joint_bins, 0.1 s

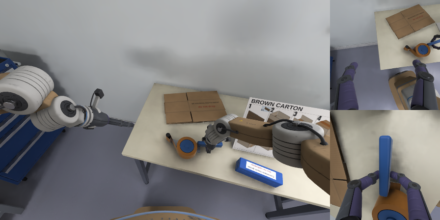R joints 55 12 -100 47 -41 -28 -56, 466 -228 43, 30 -11 -95, -95 7 -30, 17, tips 0 -16 145, 0 17 146. L joints 79 44 -86 127 -72 -39 -125, 425 197 327, 54 -20 -82, -34 -94 0, 126, tips 0 75 146, 0 -74 147. Torso joints 693. Base. Head 0 50. Camera 94 2 778, 64 0 -77, 0 -100 0

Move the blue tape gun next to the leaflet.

132 138 133 153 119 121 138 2 128 128 128 128 128 128 128 128 128 128 128 128 128 255 128 128 128 128 128 128 128 128 128 128 128 128
